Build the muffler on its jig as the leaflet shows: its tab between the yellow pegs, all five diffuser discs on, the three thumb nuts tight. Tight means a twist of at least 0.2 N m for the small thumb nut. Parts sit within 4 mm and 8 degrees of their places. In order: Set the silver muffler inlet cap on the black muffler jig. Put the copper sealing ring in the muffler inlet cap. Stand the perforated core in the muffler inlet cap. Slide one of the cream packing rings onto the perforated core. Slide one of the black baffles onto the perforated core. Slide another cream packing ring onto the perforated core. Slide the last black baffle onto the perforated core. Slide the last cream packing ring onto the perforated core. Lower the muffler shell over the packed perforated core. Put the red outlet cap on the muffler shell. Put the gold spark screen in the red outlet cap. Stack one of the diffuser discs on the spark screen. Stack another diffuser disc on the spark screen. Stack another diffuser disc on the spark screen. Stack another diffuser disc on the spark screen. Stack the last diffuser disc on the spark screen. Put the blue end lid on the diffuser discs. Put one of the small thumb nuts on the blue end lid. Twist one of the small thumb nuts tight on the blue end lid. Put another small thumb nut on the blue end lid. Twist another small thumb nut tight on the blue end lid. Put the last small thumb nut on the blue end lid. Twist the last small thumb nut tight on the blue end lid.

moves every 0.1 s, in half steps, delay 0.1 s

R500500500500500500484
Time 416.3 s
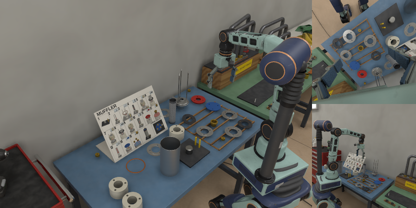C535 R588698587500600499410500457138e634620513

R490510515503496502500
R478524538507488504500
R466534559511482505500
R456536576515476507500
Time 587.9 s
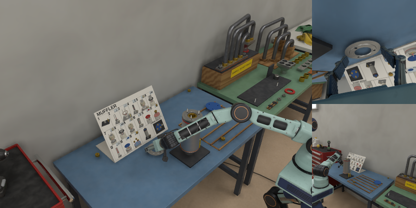C535 R497781553474574562408501460105e596692516

R506390499500480500500
R507388500500474500500
R508390498501472498500
R511390498501470498500
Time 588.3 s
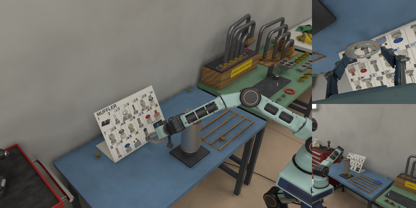C535 R499757553464574558415500447105e605673521

R515394495500470500500e567430529
R519392496500468500500
R524392496500466500500
R529394495500466500500
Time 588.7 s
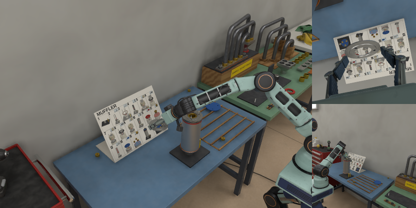C535 R502734552452573548430501429105e619657526

R538398493500466500500e582450524
R544402490498466499500e585458526
R554410490498468499500e589460524
R566418490500468500500e596464521
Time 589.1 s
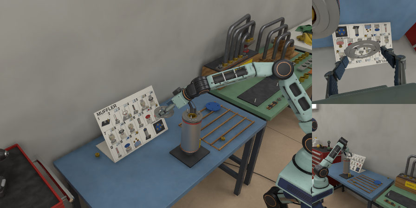C535 R510711550441573534451501413105e638645531

R580430487500468500500
R591446485498470499500
R594466484498472499500
R595484485498476499500e603500528
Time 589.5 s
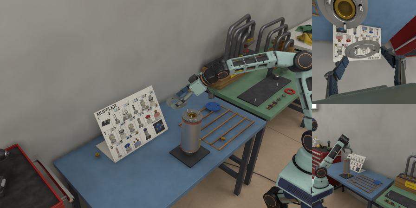C535 R527695547434573519473501404105e660637534

R581496488498480499500e584510528
R552506493498488499500e551512521
R524514496
R507514500498498499500
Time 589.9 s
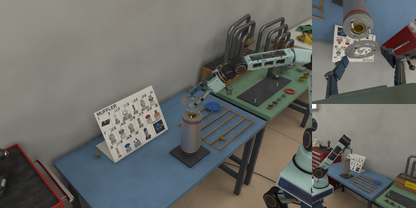C535 R543694544432572510487501401105e679637538

R503512499
hold
R500500500
hold
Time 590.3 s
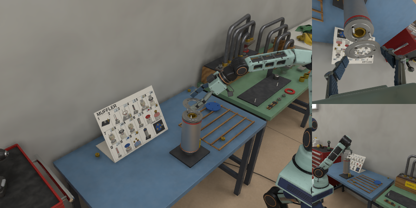C535 R545696544432573508488500401105e680638539

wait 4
R502500501
hold
hold
hold
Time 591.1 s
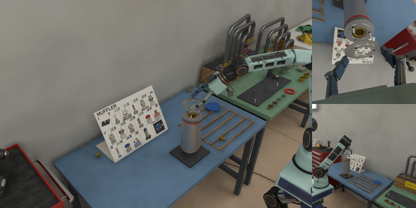C535 R545696544432573508488500401105e680638539

R500528500
R500556500
R498554499
R501538498
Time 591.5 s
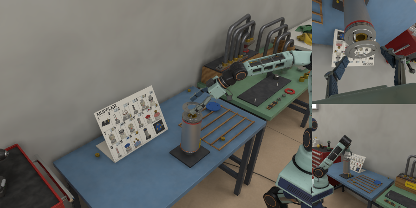C535 R544704545432573508488500401105e679638539

R500532500
R500530500
R500528500
R503524499
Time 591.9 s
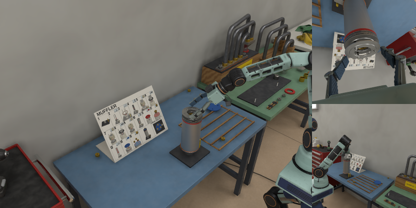C535 R544711544432573508488500401105e677638539

R502514501
R500504500
hold
hold
R500500500500500500515
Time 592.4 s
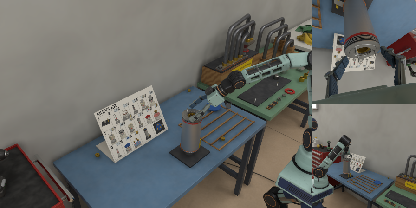C535 R544714544432573508488500401105e676638538

R500498500
hold
R506496502
R532490502
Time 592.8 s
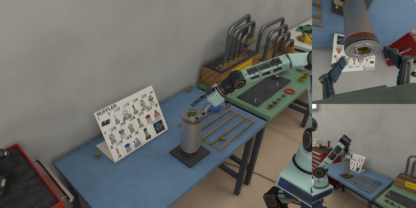C535 R545713544432573508488500401120e676638539

R562486507501500498500e563500498
R583492523499506497500e578502493
R588504545498512496500e579504489
R580518564499516494500e562506492
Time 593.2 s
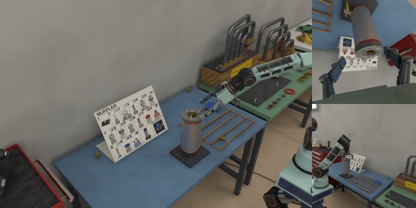C535 R559711548433573511485500401120e688637537

R569530578499518494500e544508498
R555540585499520494500e522506502
R545544589499520494500e505504503
R537546590499522494500e491502506
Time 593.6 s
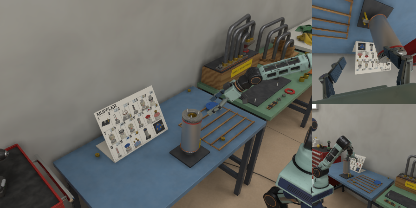C535 R573718565438576519471500404120e699639536

R533550593497524493500e482502510
R530550593497524493500e474504514
R527550594499524494500e470508517
R526550596499524494500
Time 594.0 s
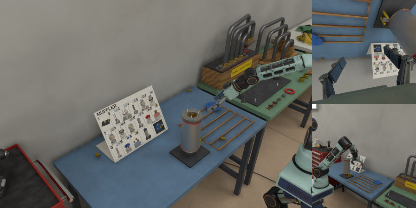C535 R580729585445579527455499411120e696640539

R524550596499524494500
R523548593499524494500
R521548592499524494500
R522548595499524494500e471534541
